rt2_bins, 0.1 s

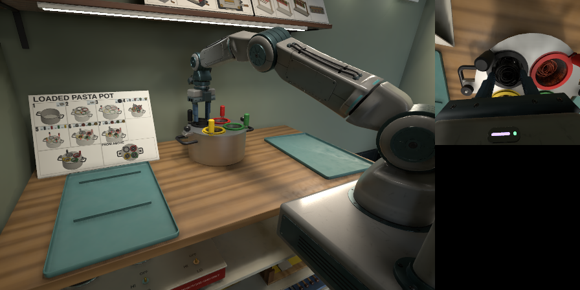R 736 169 1045, 0 0 -100, 25 -97 0, 50. Base. Camera -141 531 1308, 83 -42 -38, -44 -90 2

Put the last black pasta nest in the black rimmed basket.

0 128 128 126 128 128 128 162 128 128 128
